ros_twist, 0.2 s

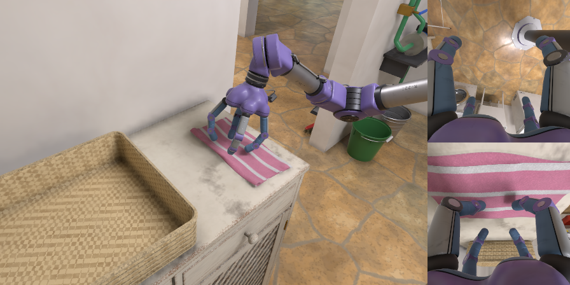R 621 -430 1047, 33 17 -93, 27 93 27, 85, tips 0 -52 179, 52 0 179, 0 52 179, -52 0 179. L 329 364 1308, 0 0 -100, 0 -100 0, 195, tips 0 110 179, 110 0 179, 0 -110 179, -110 0 179. Camera 851 246 1632, -19 -74 -64, -98 22 4

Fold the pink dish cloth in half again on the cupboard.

right_twist: {linear: {x: 0.006, y: 0.003, z: -0.065}, angular: {x: 0.01, y: -0.08, z: -0.03}}
right_gripper: {position: 0.085}
right_thumb: {thumb_x: 0.000, thumb_y: 0.000, thumb_z: 0.000}
right_index: {index_x: 0.000, index_y: 0.000, index_z: 0.000}
right_middle: {middle_x: 0.000, middle_y: 0.000, middle_z: 0.000}
right_ring: {ring_x: 0.000, ring_y: 0.000, ring_z: 0.000}
left_twist: {linear: {x: 0.000, y: 0.000, z: 0.000}, angular: {x: 0.00, y: 0.00, z: 0.00}}
left_gripper: {position: 0.195}
left_thumb: {thumb_x: 0.000, thumb_y: 0.000, thumb_z: 0.000}
left_index: {index_x: 0.000, index_y: 0.000, index_z: 0.000}
left_middle: {middle_x: 0.000, middle_y: 0.000, middle_z: 0.000}
left_ring: {ring_x: 0.000, ring_y: 0.000, ring_z: 0.000}
